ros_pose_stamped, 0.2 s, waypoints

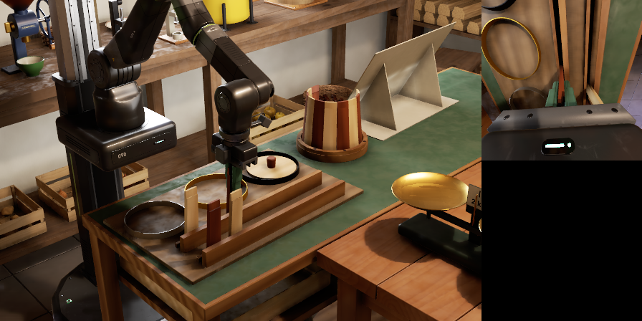R 658 -51 118, -8 -1 -100, 100 3 -8, 9. Base. Camera 1838 -976 936, -70 56 -45, 64 77 -4
pose: {position: {x: 0.6575, y: -0.0505, z: 0.1182}, orientation: {x: -0.695, y: -0.718, z: 0.032, w: 0.027}}
gripper: {position: 0.0091}
base: {forward: 0.0000, left: 0.0000, turn_left: 0.000}

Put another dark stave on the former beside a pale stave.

pose: {position: {x: 0.6483, y: -0.0506, z: 0.1554}, orientation: {x: -0.695, y: -0.718, z: 0.033, w: 0.027}}
gripper: {position: 0.0000}
base: {forward: -0.0001, left: 0.0001, turn_left: 0.000}
